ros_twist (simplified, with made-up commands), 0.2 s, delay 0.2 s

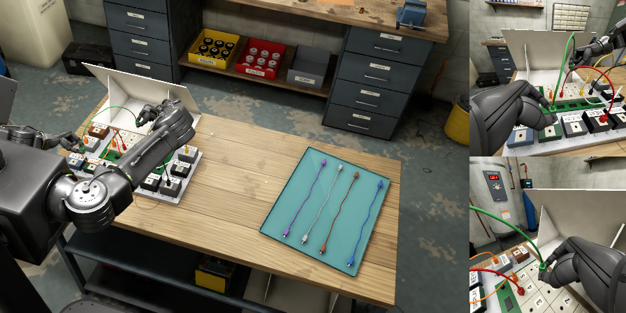R 621 -19 147, -33 58 -74, 87 49 0, 1, tips 13 29 104, 13 49 105, 6 38 53, -9 36 47, -18 35 43. L 438 108 144, 11 -66 -74, -99 -17 0, 1, tips 13 -31 104, 13 -50 105, 5 -38 53, -8 -36 47, -18 -35 42. Base. Camera -357 -635 1214, 65 16 -74, 29 -96 5

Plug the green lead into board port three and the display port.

right_twist: {linear: {x: -0.002, y: 0.004, z: -0.022}, angular: {x: 0.00, y: 0.00, z: 0.00}}
right_gripper: {position: 0.000}
right_thumb: {thumb_x: 0.000, thumb_y: 0.000, thumb_z: 0.000}
right_index: {index_x: 0.000, index_y: 0.000, index_z: 0.000}
right_middle: {middle_x: 0.000, middle_y: 0.000, middle_z: 0.000}
right_ring: {ring_x: 0.000, ring_y: 0.000, ring_z: 0.000}
right_little: {little_x: 0.000, little_y: 0.000, little_z: 0.000}
left_twist: {linear: {x: 0.002, y: -0.001, z: -0.024}, angular: {x: 0.00, y: 0.00, z: 0.00}}
left_gripper: {position: 0.000}
left_thumb: {thumb_x: 0.000, thumb_y: 0.000, thumb_z: 0.000}
left_index: {index_x: 0.000, index_y: 0.000, index_z: 0.000}
left_middle: {middle_x: 0.000, middle_y: 0.000, middle_z: 0.000}
left_ring: {ring_x: 0.000, ring_y: 0.000, ring_z: 0.000}
left_little: {little_x: 0.000, little_y: 0.000, little_z: 0.000}
cmd_vel: {linear: {x: 0.000, y: 0.000}, angular: {z: 0.00}}
